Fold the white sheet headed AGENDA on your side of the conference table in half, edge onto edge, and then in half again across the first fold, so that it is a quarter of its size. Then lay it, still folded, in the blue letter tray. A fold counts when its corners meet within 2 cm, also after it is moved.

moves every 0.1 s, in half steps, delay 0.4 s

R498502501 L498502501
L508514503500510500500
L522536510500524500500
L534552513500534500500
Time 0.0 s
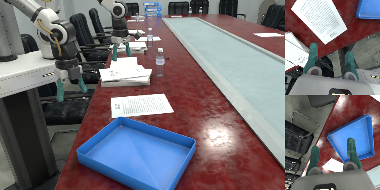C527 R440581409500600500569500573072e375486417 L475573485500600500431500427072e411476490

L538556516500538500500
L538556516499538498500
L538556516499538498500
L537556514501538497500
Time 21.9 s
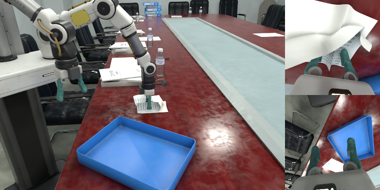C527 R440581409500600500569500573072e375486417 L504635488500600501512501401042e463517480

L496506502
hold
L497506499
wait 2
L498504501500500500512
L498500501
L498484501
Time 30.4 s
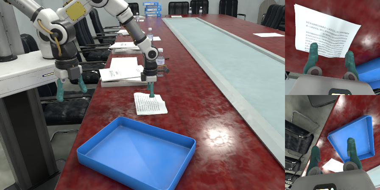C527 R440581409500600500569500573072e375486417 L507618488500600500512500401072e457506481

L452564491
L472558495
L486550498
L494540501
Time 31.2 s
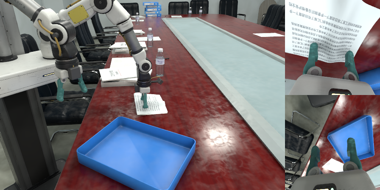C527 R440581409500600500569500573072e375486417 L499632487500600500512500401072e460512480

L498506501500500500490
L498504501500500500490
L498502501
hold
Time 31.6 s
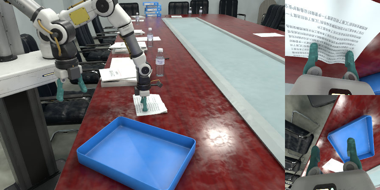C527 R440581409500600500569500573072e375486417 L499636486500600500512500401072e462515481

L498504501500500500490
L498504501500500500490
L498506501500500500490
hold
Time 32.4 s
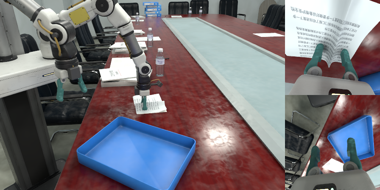C527 R440581409500600500569500573072e375486417 L499635487500600500512500401045e462514481

L497506499500500500490
L498506501500500500490
L498506501500500500490
L499506498500500500505
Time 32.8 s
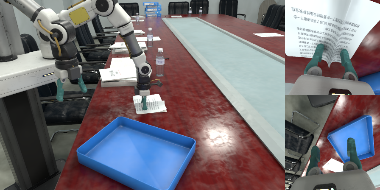C527 R440581409500600500569500573072e375486417 L499635487500600500512500401039e462514481

L499506498
L499506498498500501490
L497506499498500501490
L497506499500500500490
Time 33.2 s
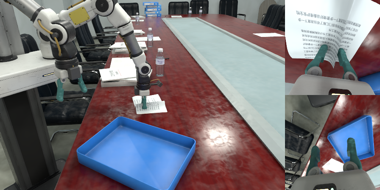C527 R440581409500600500569500573072e375486417 L499635487501600500512500401026e462514481

L498506501500500500490
L498506501500500500490
L498506501500500500490
hold
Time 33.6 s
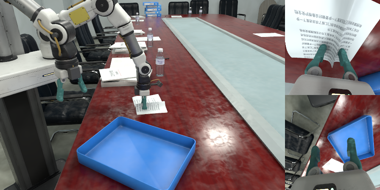C527 R440581409500600500569500573072e375486417 L499635486500600500512500401031e462514481

hold
hold
L499504503500500500492
L498504501500500500493
L498504501500498500505
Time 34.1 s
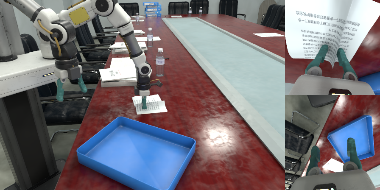C527 R440581409500600500569500573072e375486417 L499635486500600500512500401023e462514481

L498502501500498500507
L498502501500500500495
hold
L498504501501500502494
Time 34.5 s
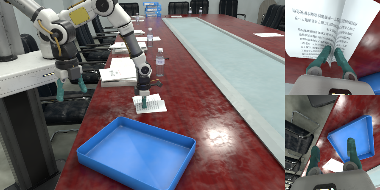C527 R440581409500600500569500573072e375486417 L499635486500600500512500401007e462515481

L500504500501500502492
L500502500500500500495
hold
hold
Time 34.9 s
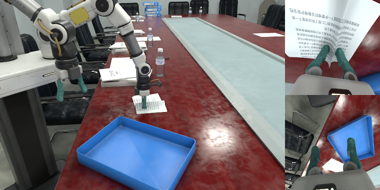C527 R440581409500600500569500573072e375486417 L499635487501600500512500401016e462514481

hold
L498500501
hold
hold
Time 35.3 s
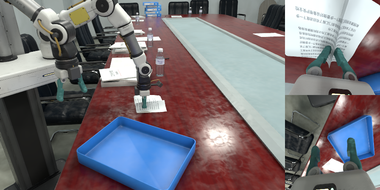C527 R440581409500600500569500573072e375486417 L499635487500600500512500401004e462515481

hold
L497492499500500500534
L497482499500500500540
L498464501500500500540
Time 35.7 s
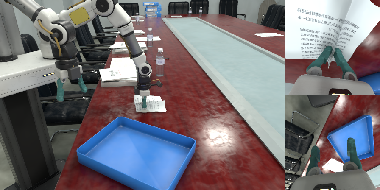C527 R440581409500600500569500573072e375486417 L499635487500600500512500401002e462515481

L498448501500500500540
L500432504500500500540
L503424512500500500540
L509436540500500500531
L513456560
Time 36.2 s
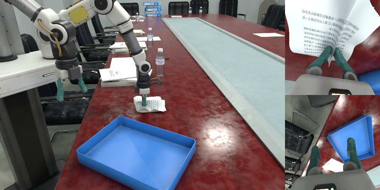C527 R440581409500600500569500573072e375486417 L499631487500600500512500401002e460512480

L512478552
hold
hold
hold
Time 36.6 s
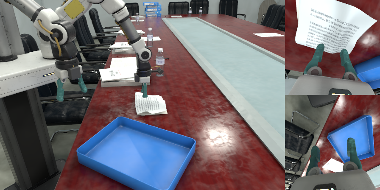C527 R440581409500600500569500573072e375486417 L500617489501600500512500401045e454502482

hold
hold
L477530508
L459556512
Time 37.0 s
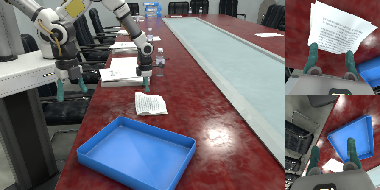C527 R440581409500600500569500573072e375486417 L501615496500600500512500401072e454501485

L456570513
L469562509
L483552505
L492544501
L496534500
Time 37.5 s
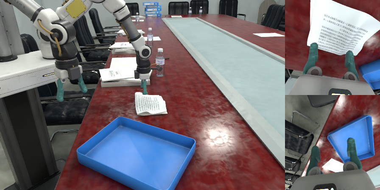C527 R440581409500600500569500573072e375486417 L498620497500600500512500401072e456503486

L496526500
L497522499
L500520500
hold
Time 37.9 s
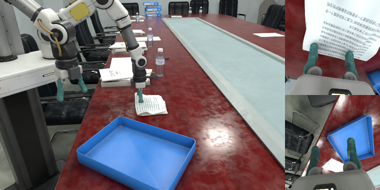C527 R440581409500600500569500573072e375486417 L494631498500600500512500401072e460509489

L498506501500500500490
hold
L498504501500500500490
hold
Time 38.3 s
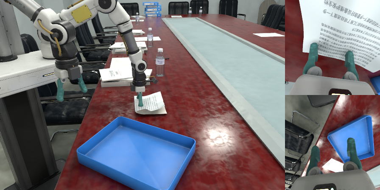C527 R440581409500600500569500573072e375486417 L494636498500600500512500401072e462513489

hold
L497504499500500500490
hold
hold
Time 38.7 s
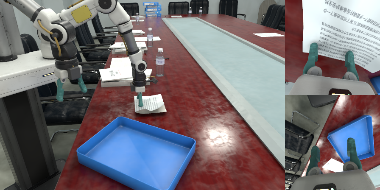C527 R440581409500600500569500573072e375486417 L493636498500600500512500401072e462513489

L497506499498500501490
L497506499498500501490
hold
hold
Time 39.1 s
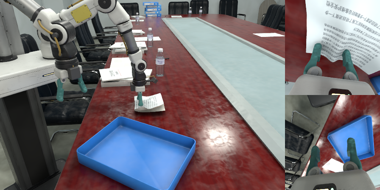C527 R440581409500600500569500573072e375486417 L494635498501600500512500401055e462512489

hold
hold
hold
L498506501500500500490
L498506501500500500490
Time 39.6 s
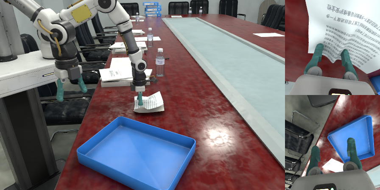C527 R440581409500600500569500573072e375486417 L493635498500600500512500401047e462512489

L499506498500500500490
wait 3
L498508501501500502490
L498508501501500502490
hold
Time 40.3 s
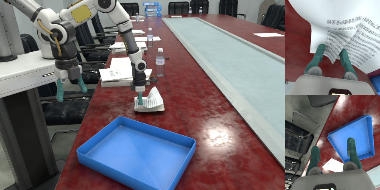C527 R440581409500600500569500573072e375486417 L494635498501600500512500401038e462512489

hold
hold
hold
L498506501498500501517
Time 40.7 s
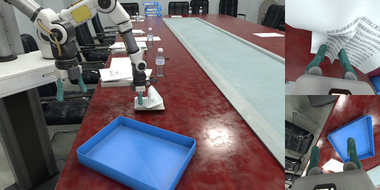C527 R440581409500600500569500573072e375486417 L494635498500600501512501401029e462512489

L498504501498500501533
L498500501
L497492499500500500540
L497470499500500500535
L498446501
L506426499
L519418498
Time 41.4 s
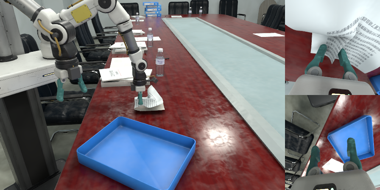C527 R440581409500600500569500573072e375486417 L494635498500600500512500401037e461512489

L546430499
L566450501
L551476501
L522492501
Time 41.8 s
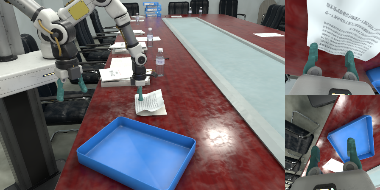C527 R440581409500600500569500573072e375486417 L494625498500600500512500401072e457505488

L502500499
hold
hold
hold
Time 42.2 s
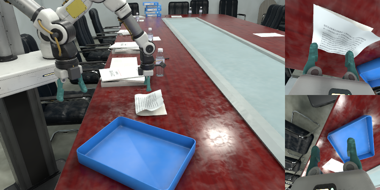C527 R440581409500600500569500573072e375486417 L504614498500600500512500401072e455502486

L529522502
L559544504
L561558504
L543560503
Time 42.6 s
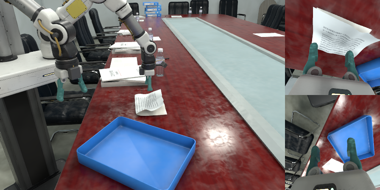C527 R440581409500600500569500573072e375486417 L505614498500600500512500401072e455503486

L525556502
L517552503
L512544501
L507538501
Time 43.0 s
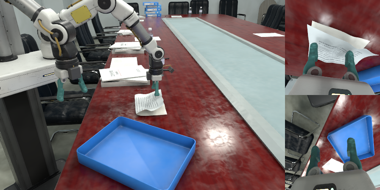C527 R440581409500600500569500573072e375486417 L514622499499600500512500401072e461512487

L504530500
L501524502
L500514500
L498506501502500499490
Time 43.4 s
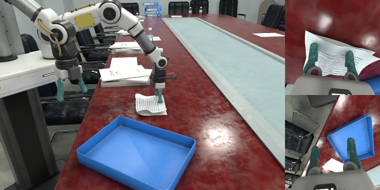C527 R440581409500600500569500573072e375486417 L518632499499600500512500401072e466522488

L498506501500500500500
L498504501
hold
hold
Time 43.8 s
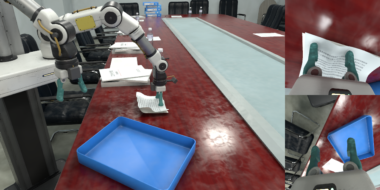C527 R440581409500600500569500573072e375486417 L519636499500600500512500401072e467526488

L497504499500500500490
L497504499500500500490
L498506501500500500490
L496506502500500500490
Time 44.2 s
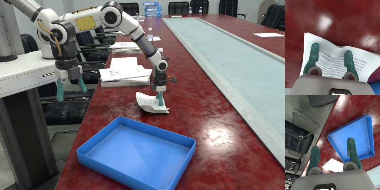C527 R440581409500600500569500573072e375486417 L519635499500600500512500401063e467526488

hold
L497508499500500500504
hold
hold
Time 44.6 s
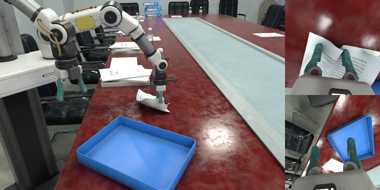C527 R440581409500600500569500573072e375486417 L519635499500600500512500401047e467526488

hold
hold
hold
hold
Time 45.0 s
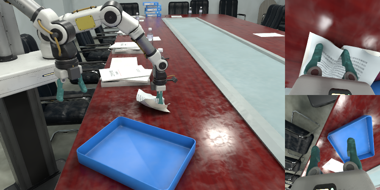C527 R440581409500600500569500573072e375486417 L519635499500600500512500401050e467526488

hold
R500502500500486500500 L496506500500500500512
R500502500500472500500 L496506500500500500522
R498502501500464500500 L496502502
R498502501500464500500 L496492500
R498500501500464500500 L494466501
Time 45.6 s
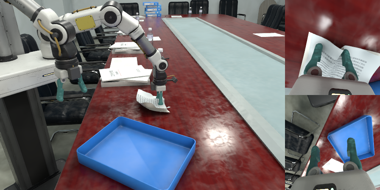C527 R440581409500600500568500573072e375486417 L519635499500600500512500401050e467526488

R497500499500464500500 L490438498
R496500500500464500500 L486418498
R496502500500464500500 L477412497e468428486
R497502499500464500500 L454426494
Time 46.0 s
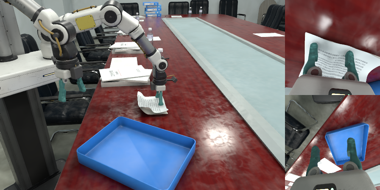C527 R440581409500600500549500587072e375486416 L518634499500600500512500401072e466525488

R498502501500468500500 L435446492
R498502501500478500500 L447470495
hold
L496500500
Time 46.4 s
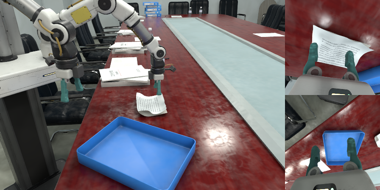C527 R440581409500600500525500597072e375486415 L515618499501600500512500401072e462513486

hold
R497500499
L492522497500502500500
L486560493500508500500
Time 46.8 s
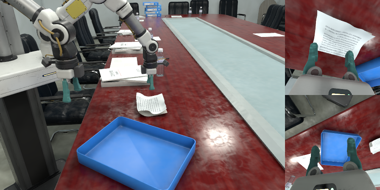C527 R440581409499600500513500599072e375486415 L507613498501600500512500401072e456503485

L483586492500510500500
L487584495500508500500
L492568497
L495552498
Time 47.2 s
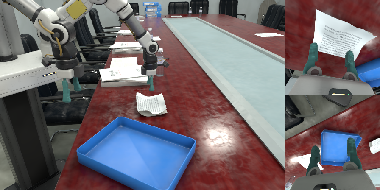C527 R440581409499600500513500599072e375486414 L507615497500600500511500401072e456504485

L497538499
L498528501
L497520499
hold
